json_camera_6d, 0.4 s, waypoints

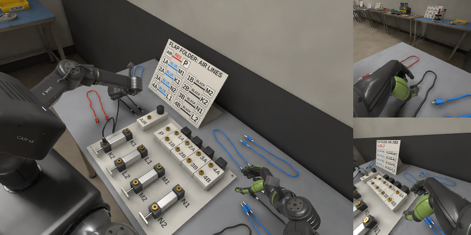R 219 210 750, -64 26 73, 47 -61 63, 60, tips 15 10 125, 21 84 125, 4 85 125, -12 85 122, -28 87 110. L -317 -137 1210, -12 11 99, 99 -5 13, 15, tips 15 -26 124, 15 -67 125, 7 -43 74, -10 -40 66, -21 -39 59. Base. Camera 826, 6 -70 -71
{"right": {"position": [0.219, 0.210, 0.750], "rotation": [-0.608, -0.746, -0.271, 0.472, -0.615, 0.632], "gripper": 0.060, "thumb": [0.015, 0.010, 0.125], "index": [0.021, 0.084, 0.125], "middle": [0.004, 0.085, 0.125], "ring": [-0.012, 0.085, 0.122], "little": [-0.028, 0.087, 0.110]}, "left": {"position": [-0.317, -0.137, 1.210], "rotation": [-0.067, -0.992, 0.105, 0.990, -0.053, 0.128], "gripper": 0.015, "thumb": [0.015, -0.026, 0.124], "index": [0.015, -0.067, 0.125], "middle": [0.007, -0.043, 0.074], "ring": [-0.010, -0.040, 0.066], "little": [-0.021, -0.039, 0.059]}, "base": [0.000, 0.000, 0.000]}

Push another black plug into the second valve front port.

{"right": {"position": [0.219, 0.210, 0.750], "rotation": [-0.608, -0.746, -0.271, 0.472, -0.614, 0.632], "gripper": 0.060, "thumb": [0.015, 0.010, 0.125], "index": [0.021, 0.084, 0.125], "middle": [0.004, 0.085, 0.125], "ring": [-0.012, 0.085, 0.122], "little": [-0.028, 0.087, 0.110]}, "left": {"position": [-0.317, -0.130, 1.217], "rotation": [-0.069, -0.992, 0.105, 0.990, -0.055, 0.127], "gripper": 0.014, "thumb": [0.016, -0.025, 0.124], "index": [0.015, -0.068, 0.125], "middle": [0.007, -0.043, 0.074], "ring": [-0.010, -0.041, 0.065], "little": [-0.021, -0.039, 0.059]}, "base": [0.000, 0.000, 0.000]}
